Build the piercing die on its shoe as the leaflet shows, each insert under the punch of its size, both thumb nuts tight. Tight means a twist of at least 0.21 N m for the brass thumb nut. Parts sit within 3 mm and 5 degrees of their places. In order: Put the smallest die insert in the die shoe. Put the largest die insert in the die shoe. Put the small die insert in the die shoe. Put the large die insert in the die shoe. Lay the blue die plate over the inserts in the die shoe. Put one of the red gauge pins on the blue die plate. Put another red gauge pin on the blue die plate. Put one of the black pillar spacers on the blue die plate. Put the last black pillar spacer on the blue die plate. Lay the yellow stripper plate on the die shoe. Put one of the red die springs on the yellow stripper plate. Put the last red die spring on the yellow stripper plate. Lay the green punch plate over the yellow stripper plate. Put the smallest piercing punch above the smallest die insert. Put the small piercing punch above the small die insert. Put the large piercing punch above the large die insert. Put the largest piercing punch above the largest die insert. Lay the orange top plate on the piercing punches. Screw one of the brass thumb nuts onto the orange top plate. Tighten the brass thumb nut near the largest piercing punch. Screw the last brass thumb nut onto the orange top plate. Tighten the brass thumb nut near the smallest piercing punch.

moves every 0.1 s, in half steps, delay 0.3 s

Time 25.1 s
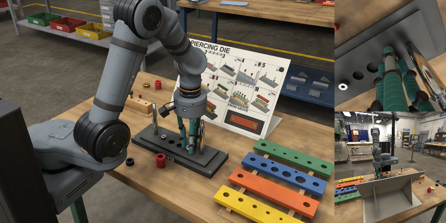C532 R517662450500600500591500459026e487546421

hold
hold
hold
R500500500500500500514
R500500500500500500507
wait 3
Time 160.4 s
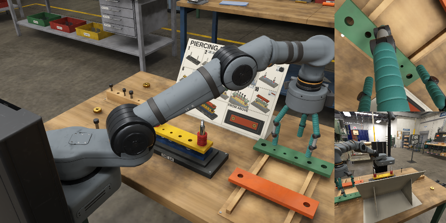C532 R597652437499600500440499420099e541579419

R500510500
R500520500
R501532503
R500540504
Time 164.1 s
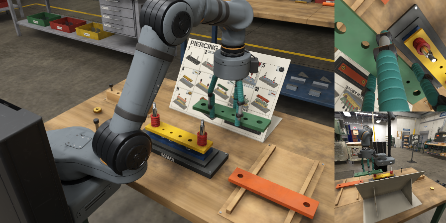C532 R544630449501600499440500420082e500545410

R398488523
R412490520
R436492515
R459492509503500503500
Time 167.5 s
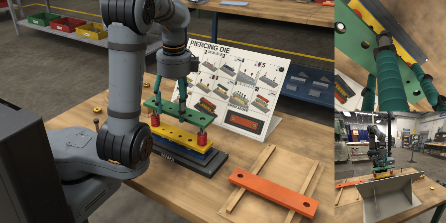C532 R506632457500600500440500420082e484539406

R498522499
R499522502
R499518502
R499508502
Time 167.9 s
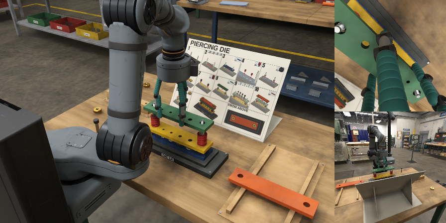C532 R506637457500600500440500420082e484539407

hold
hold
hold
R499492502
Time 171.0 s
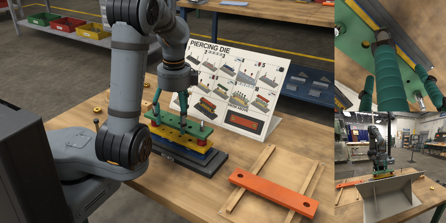C532 R506643457500600500440500420094e485541410

R489452515
R481438531500502500460
R467436553500502500460
R453442572500502500460
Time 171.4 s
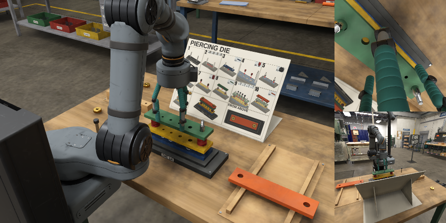C532 R505639457500600500440500420094e485540409

R445460586500502500460
R440480592500504500460
R439498596500504500460
R439510596500504500463
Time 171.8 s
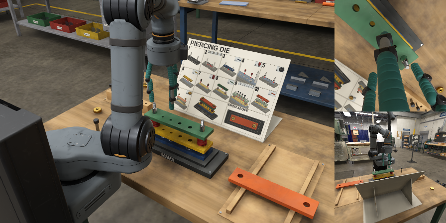C532 R497626470500600501439501421074e483539412

R440520594
R440524594502502501500
R440526592502502501500
R440526592502504501500e474536589
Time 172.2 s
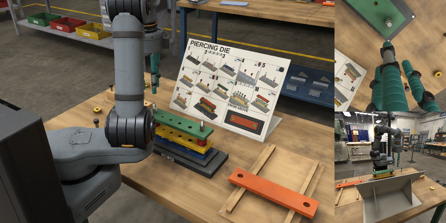C532 R485626490501600500437500423038e481542430

R440526592e471540585
R442526593502502501500
R441526595502504501500
R442526593
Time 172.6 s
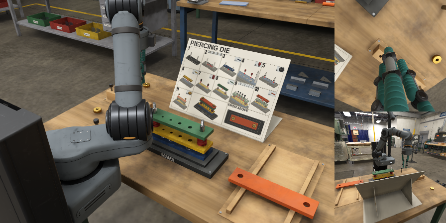C532 R472631511500600499435500424024e476548450

R445526586504502500500
R451522577504502500500
R466516557
R480510537503502499500
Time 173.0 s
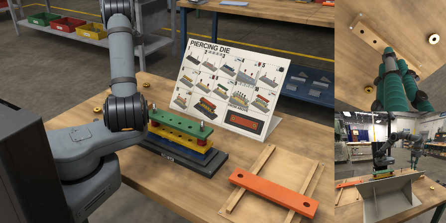C532 R460637530500600499433499425024e468557470

R493504517
R498500504
hold
hold
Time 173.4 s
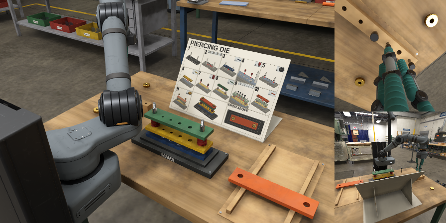C532 R453640541501600500432500426024e462564483

hold
hold
R500508500
R501520498
R501534498
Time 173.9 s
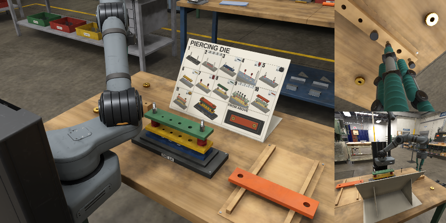C532 R453640541501600500432501427024e461564483

R503544497
R503544499
R503538499
R500530500
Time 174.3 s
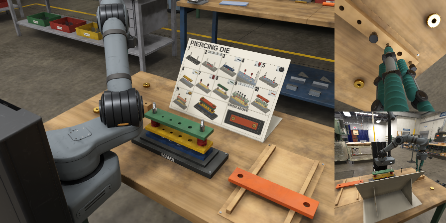C532 R453644541501600500432501426024e462565483

R500522500
R500510500
hold
R500500500
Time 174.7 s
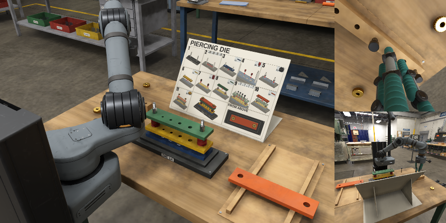C532 R453653541501600500432501427024e462568483

R500500500500500500484
hold
hold
hold
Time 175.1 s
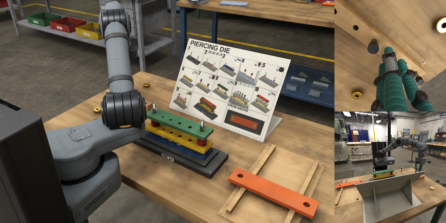C532 R453654541500600501432501426024e462569483

hold
hold
R500500500500500500494
hold
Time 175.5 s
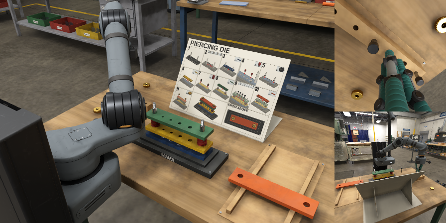C532 R453654541500600500432501427013e462569483

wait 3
R500486500
R500470500
R500442500
R501418498
R506402492500498500500e500468489
R512400481
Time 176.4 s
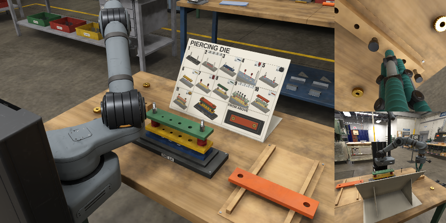C532 R453651541500600501432501427013e462567483

R532414459498494499500
R549436438498490499500
R563462420498490499500
R571482412497488501500
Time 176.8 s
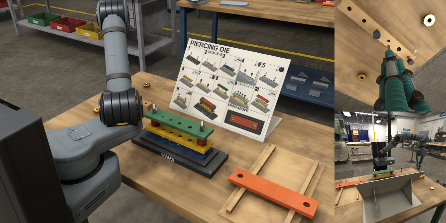C532 R455631539500600501433501426013e463560479

R571492412497488501500
R571492412497488501500
R569492412498488499500
R569492412498488499500
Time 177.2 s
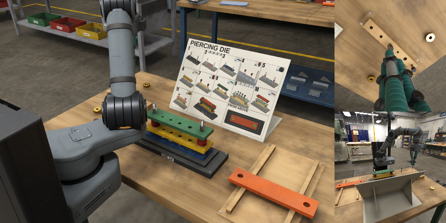C532 R467622523500600502439502421013e471550464

R565492410498488499500
R560492406498488499500
R552492400496488498500
R542494398497488501500
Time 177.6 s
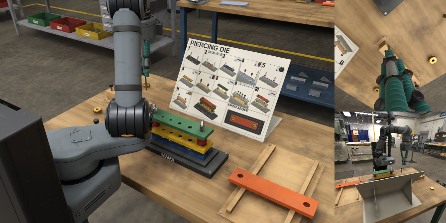C532 R482620504500600502446501416013e479544444

R528496401497488501500
R515498407498490499500
R506502429496494498500
R501506455497496501500
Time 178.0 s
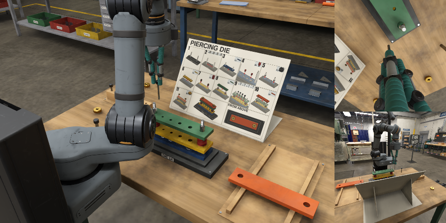C532 R493618483500600502455501411013e482539424

R501516481497498501500
R500524496
R500516500
hold
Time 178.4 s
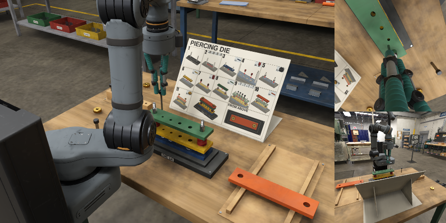C532 R495619467500600501460501408013e481537410

R500500500
hold
hold
R502502501
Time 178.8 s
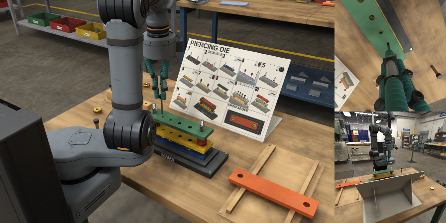C532 R495622467500600500460500408013e481537410

R503506499
R503510497
R501510498
R500510500
R499510502
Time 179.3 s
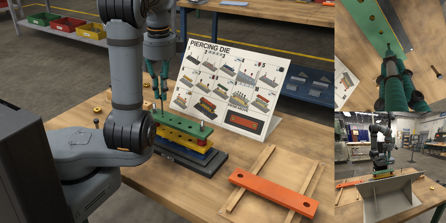C532 R496623467500600500460500408013e481537410

R500510500
R500510500
R500512500
R500512500
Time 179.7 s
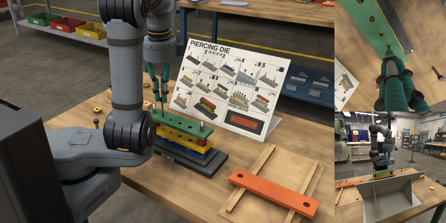C532 R496625467500600500460500408013e481537411

R500510500
R500510500
R500510500
R500512500
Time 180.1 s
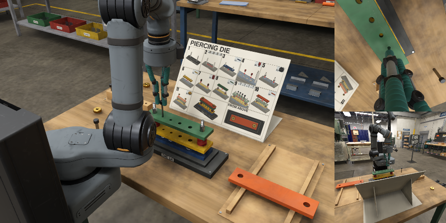C532 R496628467500600500460500408013e481538411

R500512500
R500510500
R500510500
R500510500
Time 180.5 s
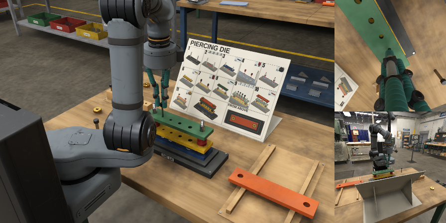C532 R496630467500600500460500408013e482538412

R500510500
R500510500
R500510500
R500512500
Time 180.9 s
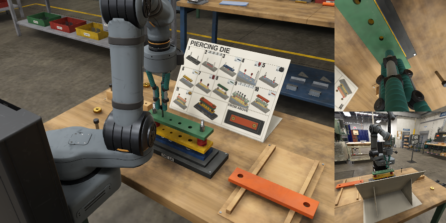C532 R496632466500600500460500408013e482538413

R500512500
R502510501
R500510500
R500510500
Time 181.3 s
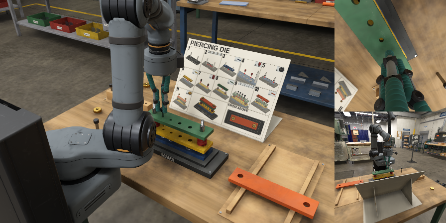C532 R496635466500600500460500408013e482538413

R500510500
R500510500
R500512500
R500512500
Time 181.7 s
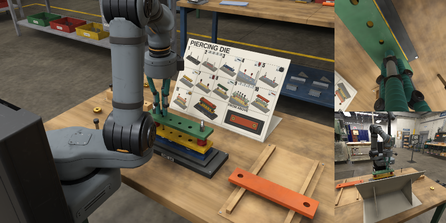C532 R496637466500600500460500408013e482538414

R500510500
R502510501
R500500500
hold
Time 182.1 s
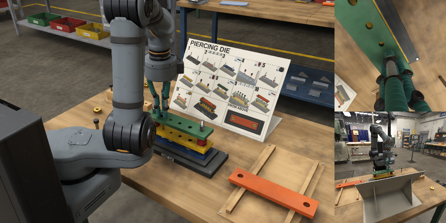C532 R496640466500600500460500408013e483539415

hold
hold
hold
hold
